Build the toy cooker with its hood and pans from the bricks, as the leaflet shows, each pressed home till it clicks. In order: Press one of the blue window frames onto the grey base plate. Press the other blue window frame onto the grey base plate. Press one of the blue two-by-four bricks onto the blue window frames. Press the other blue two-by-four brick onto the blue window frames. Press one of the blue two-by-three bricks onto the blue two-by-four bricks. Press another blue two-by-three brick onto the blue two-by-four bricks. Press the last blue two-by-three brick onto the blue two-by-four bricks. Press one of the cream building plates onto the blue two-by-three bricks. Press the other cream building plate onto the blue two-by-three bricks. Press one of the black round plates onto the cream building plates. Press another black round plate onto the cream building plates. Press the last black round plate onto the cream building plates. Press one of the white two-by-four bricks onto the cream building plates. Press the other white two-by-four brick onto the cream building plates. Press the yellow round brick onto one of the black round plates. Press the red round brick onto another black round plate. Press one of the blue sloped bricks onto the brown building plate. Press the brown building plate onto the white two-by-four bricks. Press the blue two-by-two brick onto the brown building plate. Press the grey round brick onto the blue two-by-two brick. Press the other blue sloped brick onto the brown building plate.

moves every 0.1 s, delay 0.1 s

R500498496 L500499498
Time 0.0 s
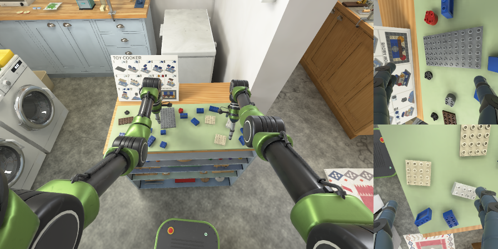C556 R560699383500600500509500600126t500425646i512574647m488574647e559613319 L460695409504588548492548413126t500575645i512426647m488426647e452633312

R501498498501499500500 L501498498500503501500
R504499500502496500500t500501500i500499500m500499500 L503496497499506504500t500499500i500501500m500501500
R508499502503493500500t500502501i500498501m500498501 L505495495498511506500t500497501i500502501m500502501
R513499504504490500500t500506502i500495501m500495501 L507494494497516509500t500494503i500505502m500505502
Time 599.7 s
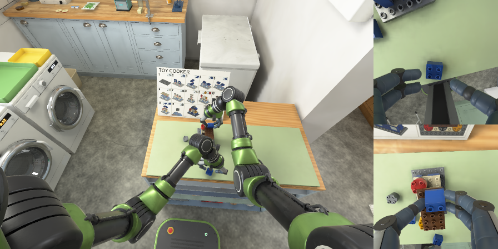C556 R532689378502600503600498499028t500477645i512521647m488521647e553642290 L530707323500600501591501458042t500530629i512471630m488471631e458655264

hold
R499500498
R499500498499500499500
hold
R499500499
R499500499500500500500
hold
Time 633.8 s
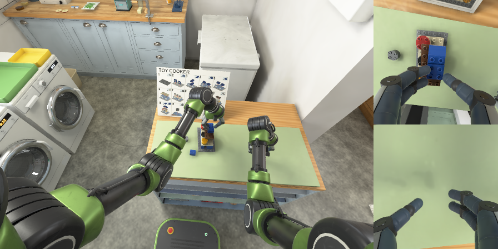C556 R592702347500600500401500513042t500470645i512529646m488529646e560654264 L532683372500600500600500499020t500519645i512484647m488481646e472640297

Lt500496500i500505500m500504500
Lt500496500i500505500m500504500
Lt500496500m500504500
Lt500496500m500504500
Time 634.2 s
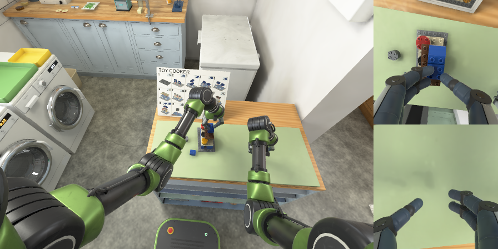C556 R592702347500600500401500513042t500470645i512529646m488529646e560654264 L532683372500600500600500499010t500515645i512490647m488486646e472640297

Lt500496500m500505500
Lt500496499i500504499m500503499
Lt500499500i500501500m500501500
L499499499499500501500t500495498i500504498m500504498
Lt500500501i500498501m500500501
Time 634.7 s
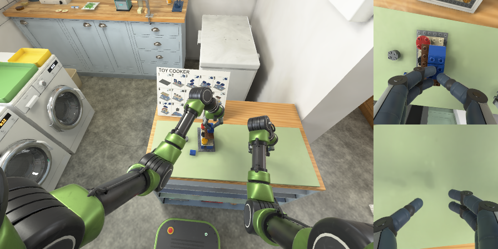C556 R592702347500600500401500513042t500470645i512529646m488529646e560654264 L532683372500600500600500499002t500511645i512492646m488490646e472640297

L500500499t500499500i500501500m500501500
L500502499t500502501i500497501m500499501
L499504498
L498505498
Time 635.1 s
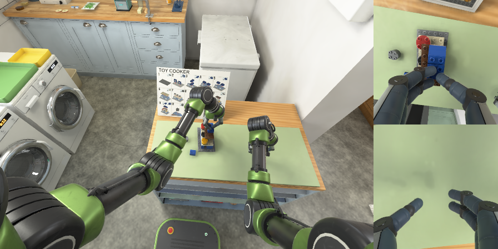C556 R592702347500600500401500513042t500470645i512529646m488529646e560654264 L532683372499600499600501499001t500509645i512492646m488491646e473639297

L498507499
L498510499
L497512500
R500500500 L497513500
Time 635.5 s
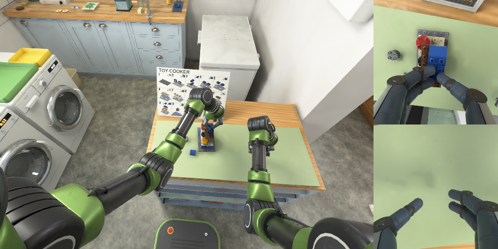C556 R592702347500600500401500513042t500470645i512529646m488529646e560654264 L532685372499600500600501500003t500511645i512491646m488491646e473640298

L497515501t500499500
L498516500t500497499i500499501m500499501
Lt500493497i500501500m500501500
L498515500t500491496i500502500m500501500
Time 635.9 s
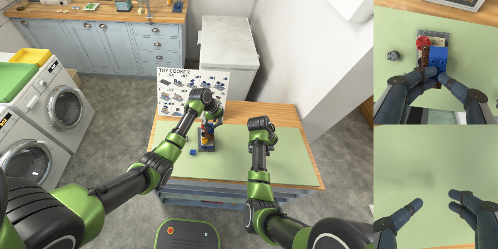C555 R592702348500600500401500513042t500470645i512529646m488529646e560654266 L532685374500600500600500499002t500513646i512493644m488493644e473639299

Lt500491496m500502500
Lt500492497i500501501m500501501
Lt500494498i500502500
Lm500502500
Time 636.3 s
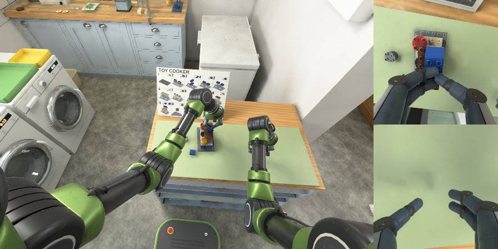C555 R592703348500600500401500513042t500470645i512529646m488529646e560654266 L532686373500600500600500499000t500507643i512496643m488496643e472639299

Lm500501500
L496511499i500501500
L497506499
L498501499
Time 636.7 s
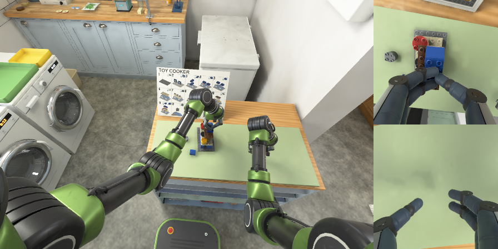C555 R592702348500600500401500513042t500470645i512529646m488529646e560654266 L532686373500600500600500499000t500507643i512496643m488496643e472639299

L498496499
L498491498t500495499i500500501m500500501
L498487498t500502500i500495501m500495501
L499484498t500514502i500485502m500485502
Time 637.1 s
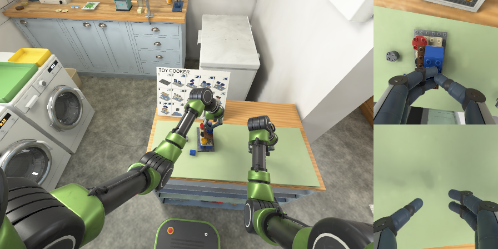C556 R592702347500600500401500513042t500470645i512529646m488529646e560654264 L532685372499600499600501499000t500506643i512495645m488495644e473639297

L499485498t500519502i500479502m500479502
L500488499t500519502i500482502m500482502
L500492500
Li500495500
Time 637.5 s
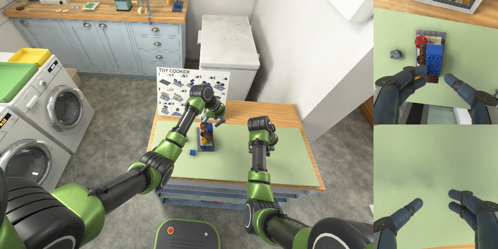C556 R592702347500600500401500513042t500470645i512529646m488529646e560654264 L532680372499600499600501499036t500527645i512474647m488474647e473639298

Lm500498500
hold
hold
L490500497500502500500
L480501496501503500500
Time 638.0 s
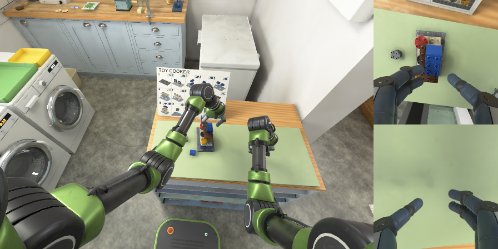C556 R592702347500600500401500513042t500470645i512529646m488529646e560654264 L532680372499600499600501499039t500529646i512472647m488472647e473639298

L466501496501504500500
L455500496501505499500
L448500496500506499500
L446503496500506500500
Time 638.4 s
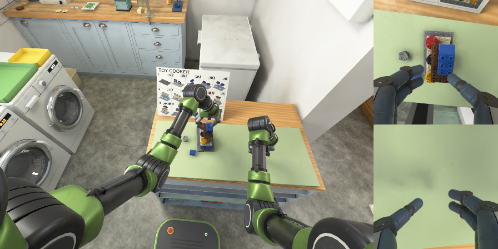C556 R592702347500600500401500513042t500470645i512529646m488529646e560654264 L521680371500600500600500494039t500529646i512472647m488472647e466643295

L449511496500506500500
L454521498500505500500
L462533499500504500500
L469542499500503501500
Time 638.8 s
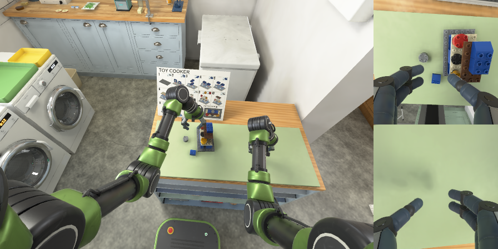C556 R592702347500600500401500513042t500470645i512529646m488529646e560654264 L506683371500600501599500488039t500529646i512472647m488472647e461645293

L481549499
L492551499
L499545499500501500500
L501534499
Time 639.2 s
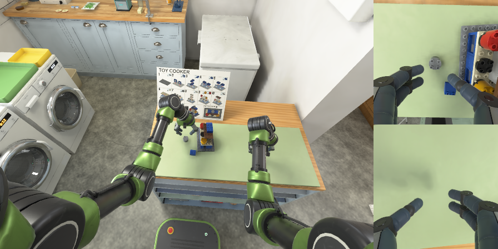C556 R592702347500600500401500513042t500470645i512529646m488529646e560654264 L499701371500600500599500486040t500529646i512472647m488472647e457647290

L501520499
hold
hold
hold
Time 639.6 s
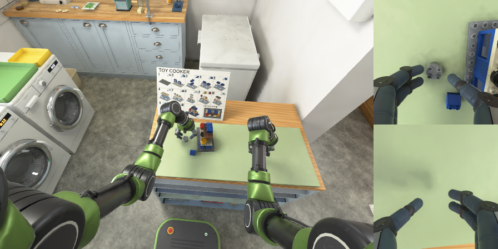C556 R592702347500600500401500513042t500470645i512529646m488529646e560654264 L499708371500600500599500485040t500529646i512472647m488472647e457647290

hold
hold
L499503499
L498507499
L497510499
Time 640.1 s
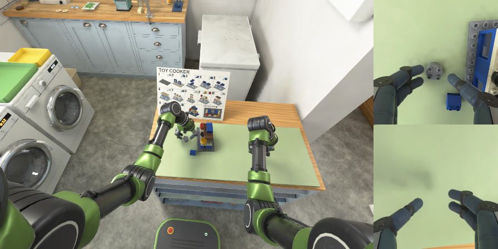C556 R592702347500600500401500513042t500470645i512529646m488529646e560654264 L499709371500600500599500485040t500529646i512472647m488472647e457647290

L497510499
L498509499
L499508499
L499506498
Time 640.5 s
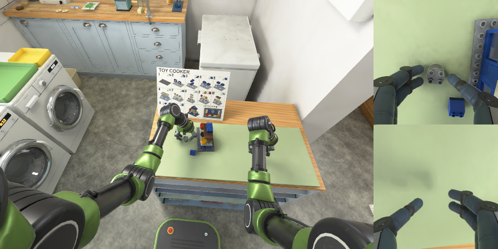C556 R592702347500600500401500513042t500470645i512529646m488529646e560654264 L498712371500600500599500485040t500529646i512472647m488472647e457647290

L500504498
hold
hold
L500500499
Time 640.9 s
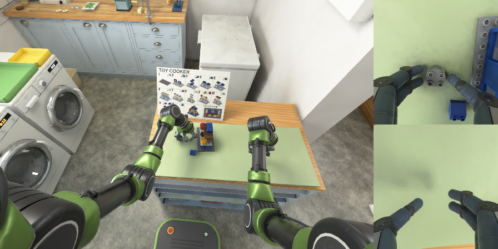C556 R592702347500600500401500513042t500470645i512529646m488529646e560654264 L498714371500600500599500485040t500529646i512472647m488472647e457647290

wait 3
Lt500495500i500505500m500505500
hold
Lt500495500i500505500m500505500
Lt500495500i500505500m500505500
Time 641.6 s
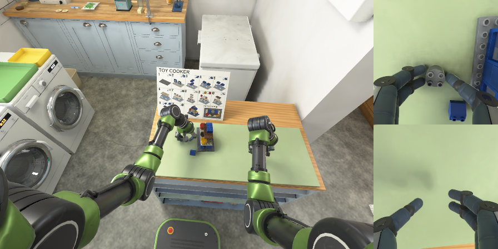C556 R592702347500600500401500513042t500470645i512529646m488529646e560654264 L498714371500600500599500485032t500525646i512476647m488476647e457647290

Lt500495500i500505500m500505500
Lt500495500i500505500m500505500
Lt500499500i500501500m500501500
Lt500496499i500503499m500503499
Lt500492497i500506498m500505498
hold
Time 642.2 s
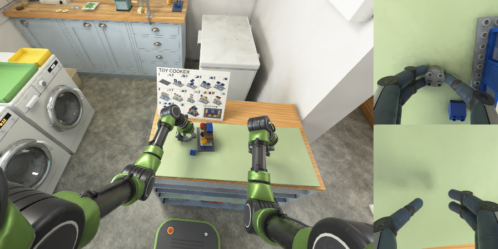C556 R592702347500600500401500513042t500470645i512529646m488529646e560654264 L498713371500600500599500485026t500522646i512478647m488480647e457647291

Li500507498m500506498
hold
hold
L499498499
L500496499
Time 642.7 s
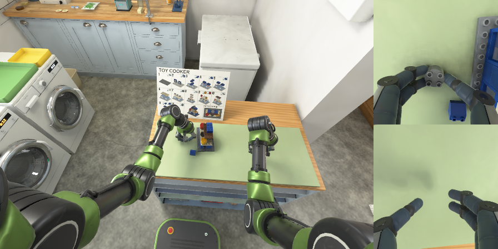C556 R592702347500600500401500513042t500470645i512529646m488529646e560654264 L498714371500600500599500485024t500520645i512479647m488480647e457647290

L500494499
L500492499
hold
L499496499
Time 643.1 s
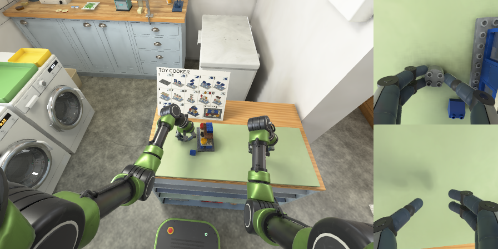C556 R592702347500600500401500513042t500470645i512529646m488529646e560654264 L498712371500600500599500485024t500520645i512479647m488480647e457647290

hold
hold
R499497499 L499497499
R499490499e500491502 L500490499e500490501
R499481499e500482502 L500481499e500481501
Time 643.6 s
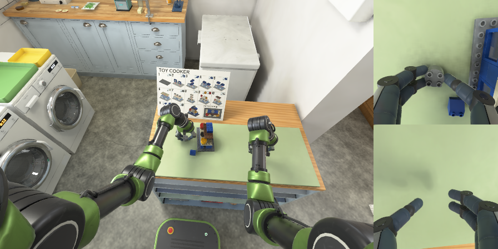C556 R592702347500600500401500513042t500470645i512529646m488529646e560654264 L498711371500600500599500485024t500520645i512479647m488480647e457647290

R500473499e500474502 L500473499e501474502
R500470499e500472502 L500471498e500472501
R500472499e500472502 L499473498e500472502
R500479499e500477502 L499479499e501476502
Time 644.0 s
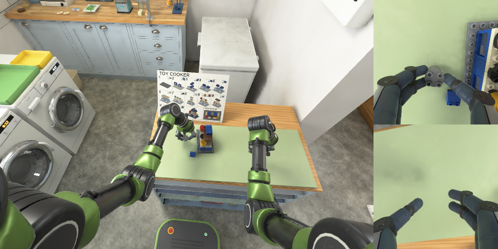C556 R592702347500600500401500513042t500470645i512529646m488529646e560653264 L498711371500600500599500485024t500520645i512479647m488480647e457646290

hold
hold
R499499499
L500499499
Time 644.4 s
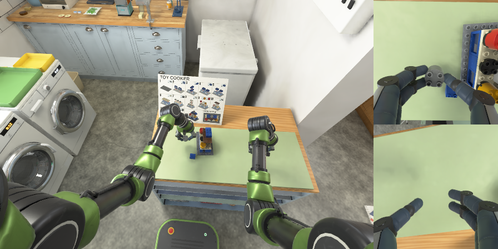C556 R592702347500600500401500513042t500470645i512529646m488529646e560654264 L498711371500600500599500485024t500520645i512479647m488480647e457647290

hold
hold
R492500496 L495499500
R484501493500499500500 L490499502
R472502489500498500500 L483499504
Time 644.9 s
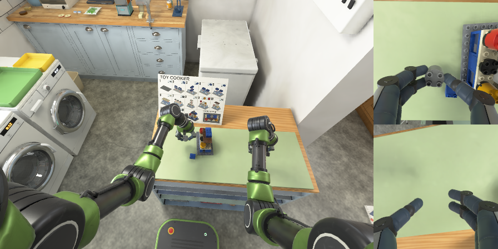C556 R592702347500600500401500513042t500470645i512529646m488529646e560654264 L498711371500600500599500485024t500520645i512479647m488480647e457647290

R462503487500497500500 L478499506
R455506486501497500500 L475499507500499500500
R451508487501497500500 L475499507
R450509488500497500500 L475500507
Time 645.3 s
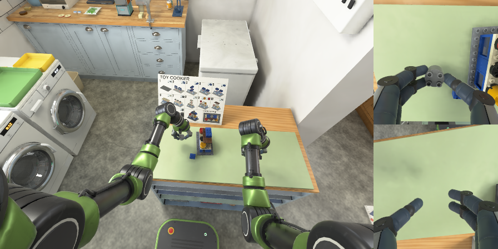C556 R579704343500600500401500510042t500470645i512529646m488529646e556656257 L491711373500600500599500486024t500520645i512479647m488480647e454647291

R450509490500497501500 L476500506500499500500
R450508493500497501500 L475501506
R451507494500497501500 L475501505500499501500
R451507494500497500500 L475500505500499501500
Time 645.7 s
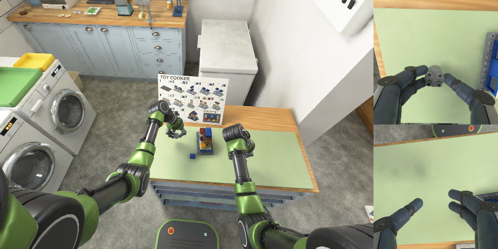C556 R564707340500600501400500507042t500470645i512529646m488529646e554656255 L484712375500600500599500486024t500520645i512479647m488480647e453647293

R451508495500497500500 L475500505500498501500
R451508496500497501500 L475500506
R451508497 L475500507
R450508499500498501500 L475500507500499500500
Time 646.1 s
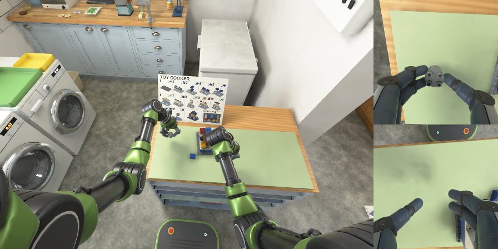C556 R546710338500600501400500503042t500470645i512529646m488529646e551656256 L474712378499600500599501488024t500520645i512479647m488480647e449646295

R450508502 L475500507
R451507506 L475501507500498500500
R452506510 L477500507
R454506512500502501500 L477500507500498500500
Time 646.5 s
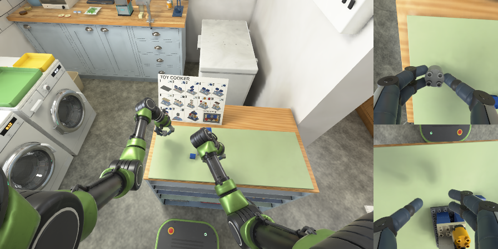C556 R531713339500600501400500502042t500470645i512529646m488529646e547655260 L467712380500600500599500489024t500520645i512479647m488480647e447645296

R455508513500504501500 L477500507501498500500
R458511517500506501500 L477501507
R461514520500507500500 L478502506500498500500
R471515520500508500500 L481501506
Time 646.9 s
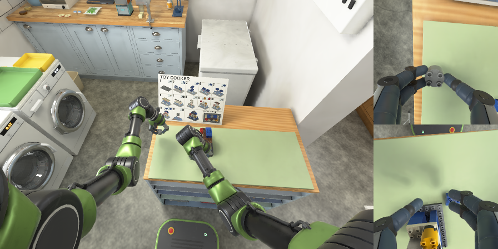C556 R514716345500600500400500507042t500470645i512529646m488529646e537649272 L458713383500600500600500492024t500520645i512479647m488480647e444643299

R481513518500507500500 L486501504
R492508511500505501500 L491500502500499501500
R497503505
L500498499
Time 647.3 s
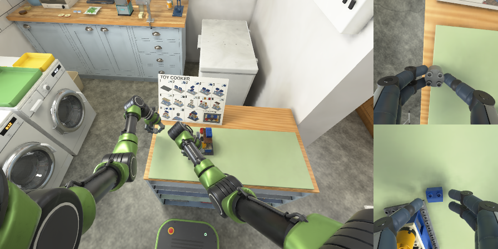C556 R508721350500600500401500514042t500470645i512529646m488529646e533645279 L454714384500600500600500493024t500520645i512479647m488480647e443642301

hold
hold
hold
hold
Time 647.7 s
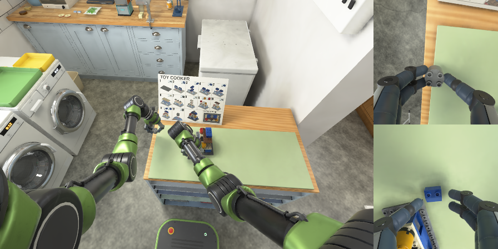C556 R507721351500600500401500515042t500470645i512529646m488529646e532645280 L453714385499600500600501493024t500520645i512479647m488480647e442642301

hold
R502499500 L502499499
L503499499
hold
